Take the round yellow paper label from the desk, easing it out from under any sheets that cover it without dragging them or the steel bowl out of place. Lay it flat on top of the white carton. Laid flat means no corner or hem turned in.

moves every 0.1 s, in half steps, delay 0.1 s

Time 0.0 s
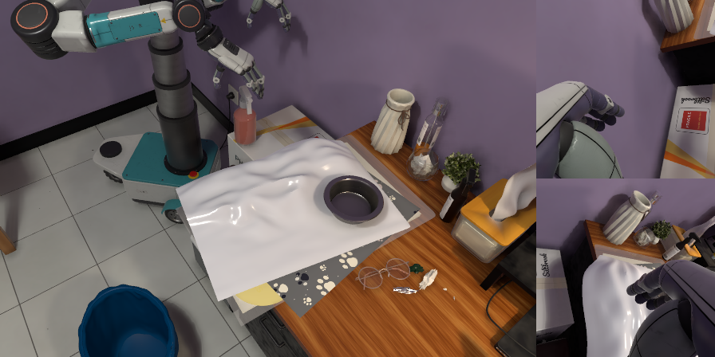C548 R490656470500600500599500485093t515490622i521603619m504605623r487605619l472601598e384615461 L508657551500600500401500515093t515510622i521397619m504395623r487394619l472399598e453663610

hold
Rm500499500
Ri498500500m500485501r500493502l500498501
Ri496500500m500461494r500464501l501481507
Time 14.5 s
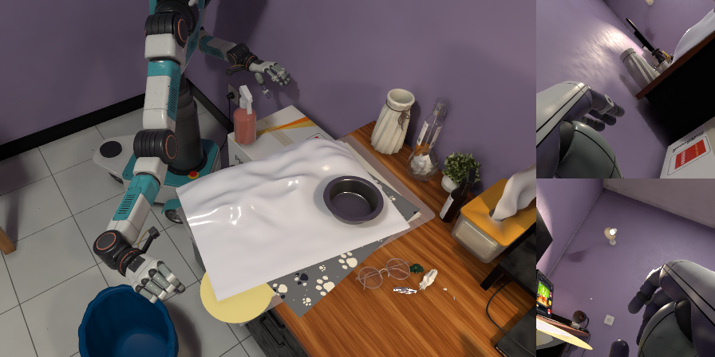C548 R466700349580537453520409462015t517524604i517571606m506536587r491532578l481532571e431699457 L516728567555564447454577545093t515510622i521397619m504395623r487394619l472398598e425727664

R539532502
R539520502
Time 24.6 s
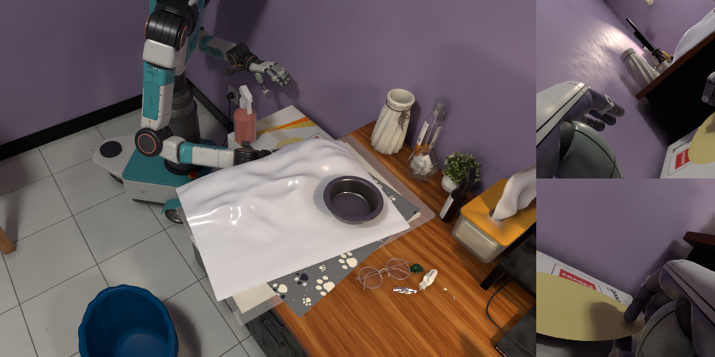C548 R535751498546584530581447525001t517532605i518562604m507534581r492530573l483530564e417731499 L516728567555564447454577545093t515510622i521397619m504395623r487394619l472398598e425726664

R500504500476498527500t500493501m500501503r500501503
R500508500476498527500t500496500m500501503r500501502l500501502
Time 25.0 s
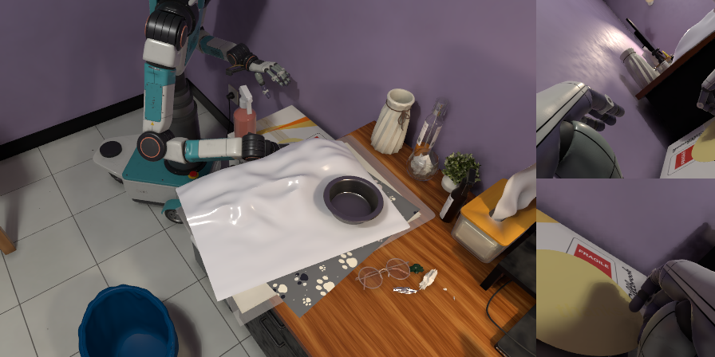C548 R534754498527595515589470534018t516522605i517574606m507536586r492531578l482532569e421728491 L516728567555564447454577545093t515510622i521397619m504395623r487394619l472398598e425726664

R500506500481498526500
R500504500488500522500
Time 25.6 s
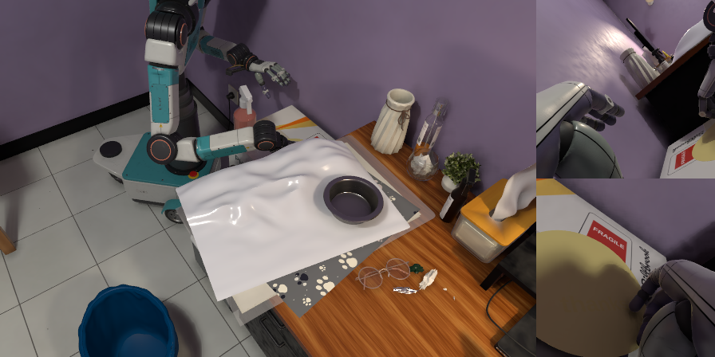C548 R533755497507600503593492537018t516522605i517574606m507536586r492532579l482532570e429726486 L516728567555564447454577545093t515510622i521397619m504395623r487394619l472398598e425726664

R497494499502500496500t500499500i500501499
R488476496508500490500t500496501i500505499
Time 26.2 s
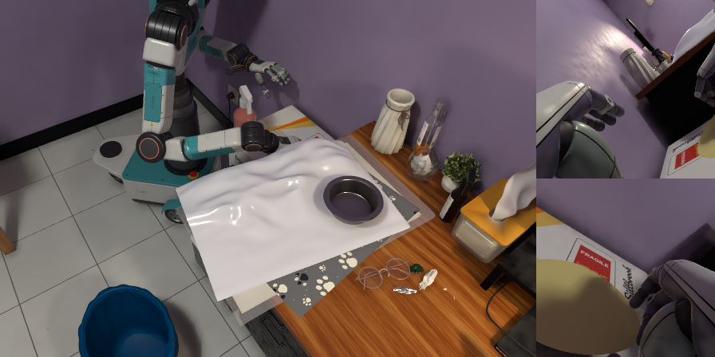C548 R529744496522597514590475535033t515512612i515584613m507536586r492532579l482532570e421726487 L516728567555564447454577545093t515510622i521397619m504395623r487394619l472398598e425726664

R466422498521502473500t500496506
R479452501513502483500i500502502
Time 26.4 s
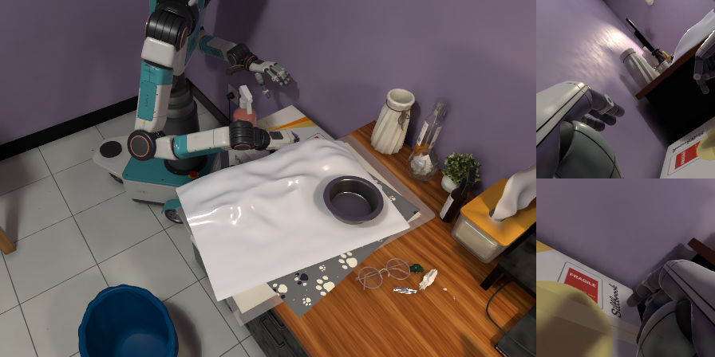C548 R525735496532592522587462531040t516507618i515588620m507536586r492532579l482532570e415725488 L516728567555564447454577545093t515510622i521397619m504395623r487394619l472398598e425726664

Rt499499502
R500498500502500499500
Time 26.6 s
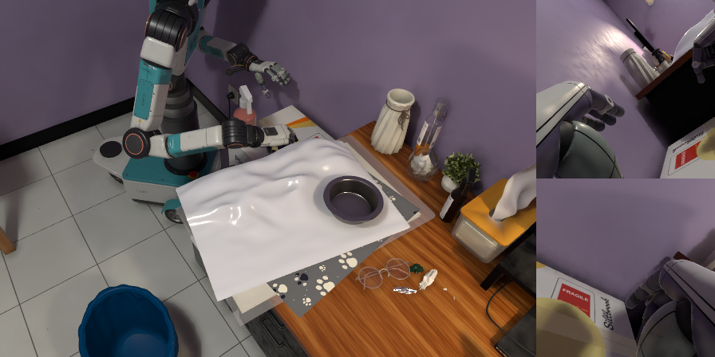C548 R523731496537590524585457529041t515506620i515589621m507536586r492532579l482532570e411725489 L516728567555564447454577545093t515510622i521397619m504395623r487394619l472398598e425726664

hold
Rt500499500
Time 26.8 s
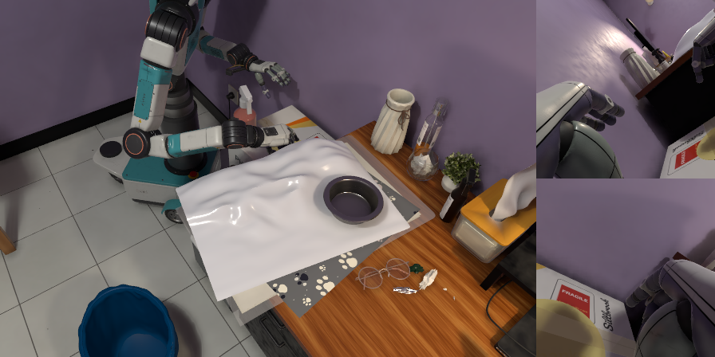C548 R524731496537589525585456529042t515506621i515590621m507536586r492532579l482532570e411725490 L516728567555564447454577545093t515510622i521397619m504395623r487394619l472398598e425726664

hold
hold
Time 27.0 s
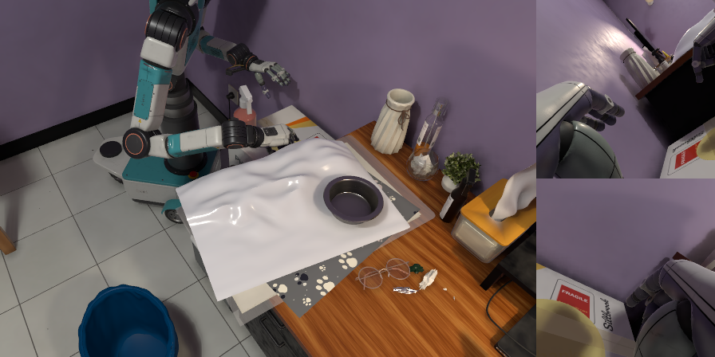C548 R524731496537589525585456529043t515505621i515590621m507536586r492532579l482532570e411725490 L516728567555564447454577545093t515510622i521397619m504395623r487394619l472398598e425726664

hold
hold
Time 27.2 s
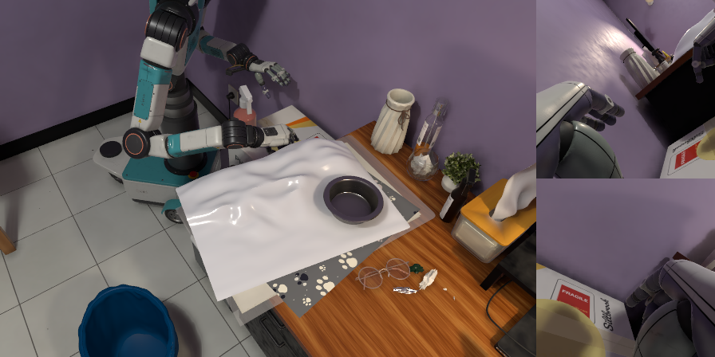C548 R524731496537589525585456529043t515505621i515590621m507536586r492532579l482532570e411725490 L516728567555564447454577545093t515510622i521397619m504395623r487394619l472398598e425726664

hold
hold
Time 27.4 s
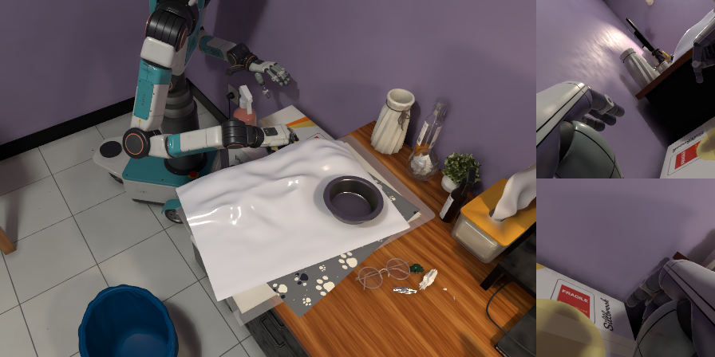C548 R524731496537589525585457529043t515505621i515590621m507536586r492532579l482532570e411725490 L516728567555564447454577545093t515510622i521397619m504395623r487394619l472398598e425726664

done
